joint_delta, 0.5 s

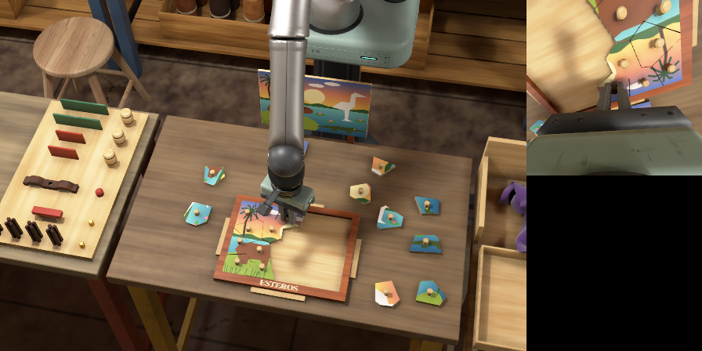R joints 6 50 10 90 -11 40 25, 615 4 27, 1 0 -100, -28 -96 0, 11. Torso joints 588. Base. Camera 1502 222 1480, -55 -17 -81, -22 97 -5

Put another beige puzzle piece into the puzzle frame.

R505498501506498496493497 B500500500
